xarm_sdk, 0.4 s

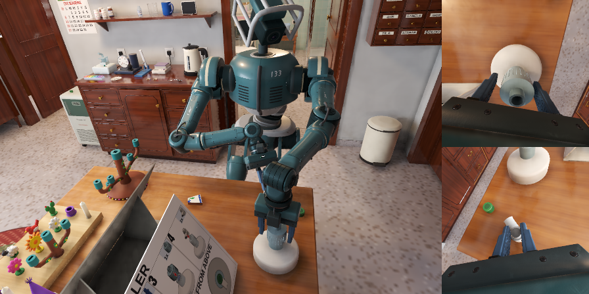R 413 70 65, 59 34 -74, 49 -87 0, 20. L 638 114 95, 0 0 -100, 18 98 0, 69. Base. Camera 1144 131 723, -80 -25 -55, -25 97 -7
right.set_servo_cartesian([413.0, 69.8, 64.8, -179.8, -42.6, 29.3])
right.set_gripper_position(154)
left.set_servo_cartesian([638.1, 113.7, 95.1, -179.9, -0.1, 169.7])
left.set_gripper_position(535)
base.move(0.0, 0.0, 0.0)

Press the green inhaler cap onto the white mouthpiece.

right.set_servo_cartesian([449.5, 43.8, 111.8, -180.2, -42.5, 36.0])
right.set_gripper_position(0)
left.set_servo_cartesian([605.6, 128.9, 133.4, -179.4, -4.2, 186.3])
left.set_gripper_position(548)
